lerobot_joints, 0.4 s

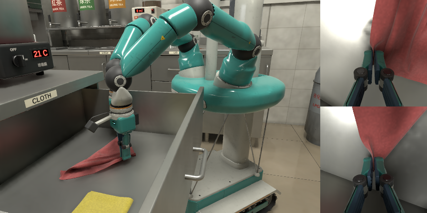R joints -26 76 62 -23 52 146, 557 76 641, 0 0 -100, 97 -25 0, 3. L joints 7 61 71 -27 49 -161, 605 245 641, 0 0 -100, 13 -99 0, 2. Torso joints 409. Camera 781 811 990, -45 -83 -32, -88 48 -3
{"right_j1.pos": -25.7, "right_j2.pos": 76.0, "right_j3.pos": 62.5, "right_j4.pos": -23.0, "right_j5.pos": 52.4, "right_j6.pos": 145.8, "right_grip.pos": 3, "left_j1.pos": 6.6, "left_j2.pos": 61.1, "left_j3.pos": 70.9, "left_j4.pos": -26.9, "left_j5.pos": 48.5, "left_j6.pos": -161.1, "left_grip.pos": 2, "t1.pos": 409.2}

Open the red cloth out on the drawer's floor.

{"right_j1.pos": -27.5, "right_j2.pos": 70.2, "right_j3.pos": 61.5, "right_j4.pos": -19.8, "right_j5.pos": 56.9, "right_j6.pos": 147.8, "right_grip.pos": 6, "left_j1.pos": 5.2, "left_j2.pos": 51.0, "left_j3.pos": 78.5, "left_j4.pos": -25.9, "left_j5.pos": 51.2, "left_j6.pos": -153.3, "left_grip.pos": 0, "t1.pos": 409.4}
